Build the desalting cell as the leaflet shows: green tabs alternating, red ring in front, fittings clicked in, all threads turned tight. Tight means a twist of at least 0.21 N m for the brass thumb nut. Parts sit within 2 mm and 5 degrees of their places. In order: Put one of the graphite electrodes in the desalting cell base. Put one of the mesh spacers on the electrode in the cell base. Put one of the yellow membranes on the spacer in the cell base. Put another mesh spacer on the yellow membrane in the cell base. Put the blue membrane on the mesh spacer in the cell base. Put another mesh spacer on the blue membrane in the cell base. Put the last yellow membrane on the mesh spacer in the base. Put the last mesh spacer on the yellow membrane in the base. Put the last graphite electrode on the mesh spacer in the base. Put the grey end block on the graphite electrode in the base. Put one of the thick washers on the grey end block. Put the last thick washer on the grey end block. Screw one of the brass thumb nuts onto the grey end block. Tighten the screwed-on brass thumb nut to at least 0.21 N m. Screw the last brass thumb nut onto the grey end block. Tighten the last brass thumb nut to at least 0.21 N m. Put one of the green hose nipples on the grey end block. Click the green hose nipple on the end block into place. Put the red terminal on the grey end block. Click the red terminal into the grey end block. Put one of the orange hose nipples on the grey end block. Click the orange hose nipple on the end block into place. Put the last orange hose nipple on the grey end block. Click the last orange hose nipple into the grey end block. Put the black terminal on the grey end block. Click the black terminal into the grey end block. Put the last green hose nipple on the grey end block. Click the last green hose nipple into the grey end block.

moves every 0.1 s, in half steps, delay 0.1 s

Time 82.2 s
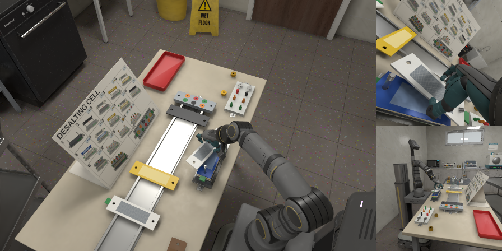C555 R520739394500600500423500564032t513509593i513570593m505538554e574675310

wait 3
R500496500497500502500
R500490500493500504500
R501484502490500506500
R500482504489500509500
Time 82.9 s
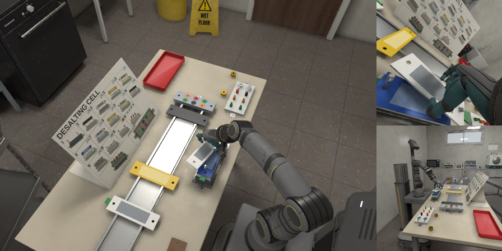C555 R520738394499600499423500564032t513509593i514570593m505538553e574675310

R500482504489500509500
R499482503489500509500
R501484502489500509500
R501486502491500508500
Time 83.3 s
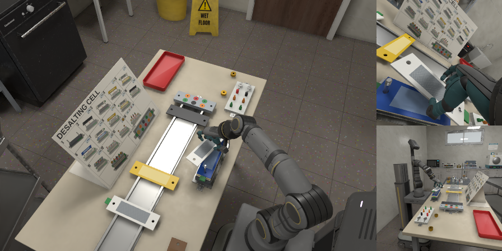C555 R520735394494600492423500564032t513509593i514570593m505538553e574675312

hold
hold
hold
hold
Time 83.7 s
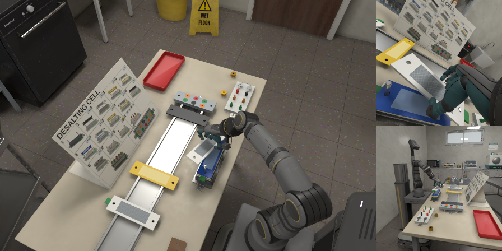C555 R520733394491599488423500564032t513509593i514570593m505538553e574675313

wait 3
R502500499500494500500
R505500497500490500500
R509500495500484500500
R510500494500478500500
R512498493500474500500
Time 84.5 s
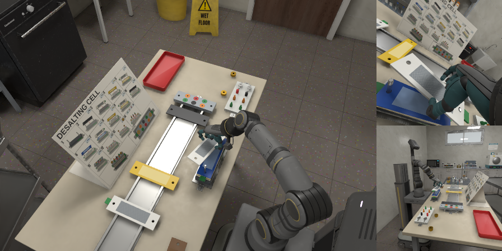C555 R521733394491599488421500561032t513509593i514570593m505538553e575675313

R512500493500474500500
R512500493500476500500
R511500496500478500500
R510500497502484499500
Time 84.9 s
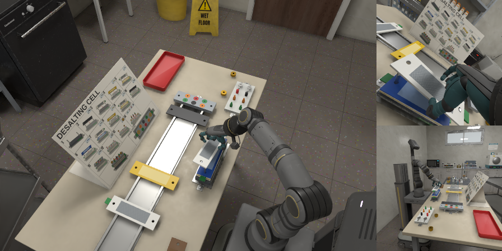C555 R523733392493599487412500548032t513509593i514570593m505538553e575674315

R507502496503488498500
hold
R500502500
hold
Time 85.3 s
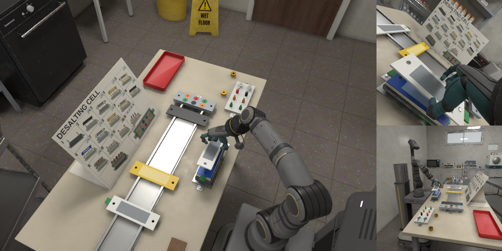C555 R525733391494599488408500540032t513509593i514570593m505538553e575674315

hold
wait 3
R500500500502500499500t501508498i500492498m500500499
R499502498503500498500
R499502498505500497500
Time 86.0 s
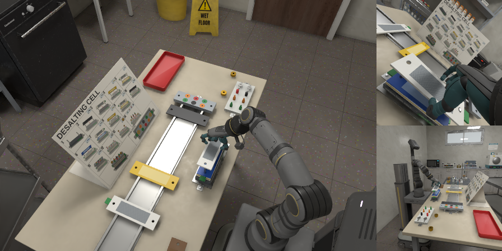C555 R525734391495599488408500540032t513509593i513570593m505538553e575674315

R498504501
R498502501503500498500
hold
R500500500
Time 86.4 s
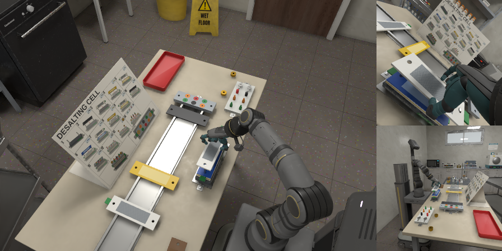C555 R525734391496600491408500540032t513509592i513570593m505537553e575674315

R500502500502500499500
hold
R500502500502500499500
R498502501503500498500
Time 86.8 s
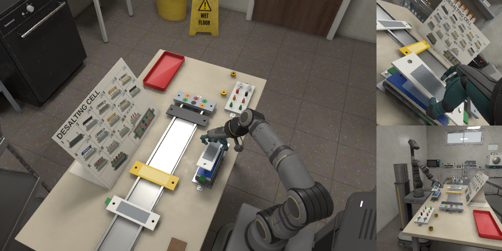C555 R525734391497600492408500540032t513509592i513570593m505537552e575675314

hold
hold
hold
R500500500
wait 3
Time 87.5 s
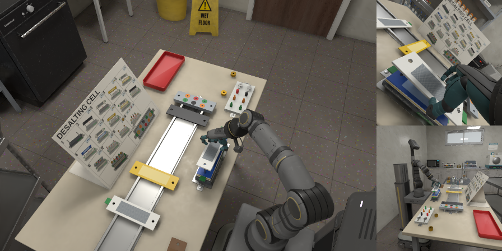C555 R525735391498600493408500540032t513509592i513570593m505537552e576675314

R499498503
R499496503501498502500
hold
R500498500501496502500
hold
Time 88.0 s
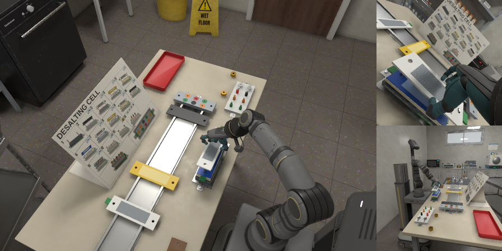C555 R525734391497600494408500539032t513509592i513570593m505537552e576675314

hold
hold
hold
hold
